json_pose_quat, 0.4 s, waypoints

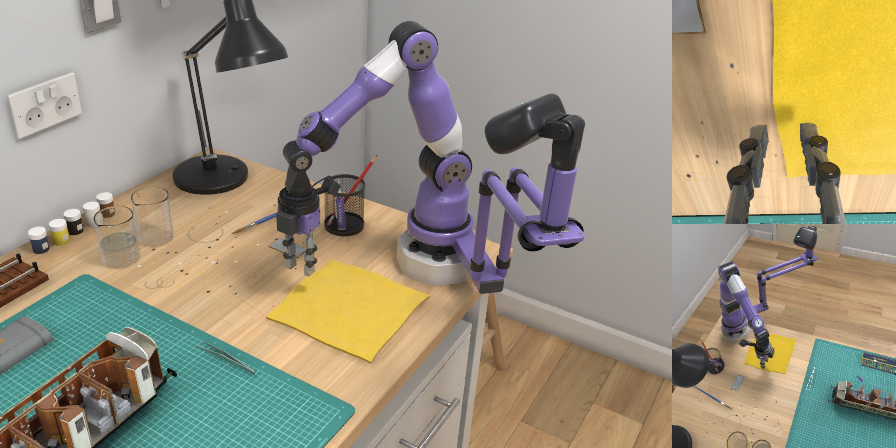R 264 40 58, 0 0 -100, -72 69 0, 27. Camera 400 1119 807, -16 -84 -52, -98 18 0
{"arm": {"position": [0.264, 0.040, 0.058], "rotation": [0.001, -0.393, 0.919, -0.001], "gripper": 0.027}}

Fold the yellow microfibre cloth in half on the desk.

{"arm": {"position": [0.268, 0.034, 0.017], "rotation": [0.002, -0.392, 0.920, -0.001]}}
